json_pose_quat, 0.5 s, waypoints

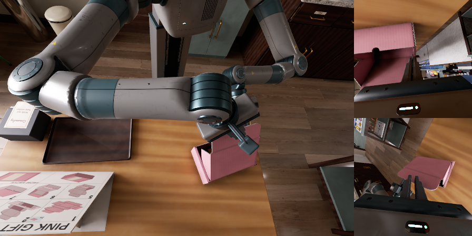R 624 -114 1053, 16 57 -80, 0 -81 -58, 12. L 645 -2 908, 88 -7 -47, 7 100 -2, 2. Base. Camera 683 -393 1482, -36 26 -90, 40 91 11
{"right": {"position": [0.624, -0.114, 1.053], "rotation": [0.304, -0.949, 0.024, -0.079], "gripper": 0.012}, "left": {"position": [0.645, -0.002, 0.908], "rotation": [0.514, 0.024, 0.857, -0.025], "gripper": 0.002}, "base": [0.000, 0.000, 0.000]}

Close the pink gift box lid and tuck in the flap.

{"right": {"position": [0.610, -0.113, 1.041], "rotation": [0.304, -0.948, 0.021, -0.089]}, "left": {"position": [0.645, -0.001, 0.907], "rotation": [0.515, 0.023, 0.856, -0.026], "gripper": 0.000}}
